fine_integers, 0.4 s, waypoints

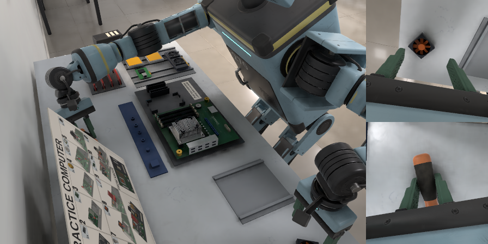R 671 -55 29, -14 42 -90, 95 32 0, 29. L 271 521 98, 0 0 -100, 1 -100 0, 79. Base. Camera 659 735 732, -29 -69 -66, -92 40 -2
67089,-5509,2878,-15975,-22310,-3767,2911,27143,52059,9820,31376,138,-12,7943,0,0,0

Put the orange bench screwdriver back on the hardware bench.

67052,-5561,2397,-16015,-22345,-3739,68,27123,52074,9746,31375,139,-26,7943,-20,-1,0
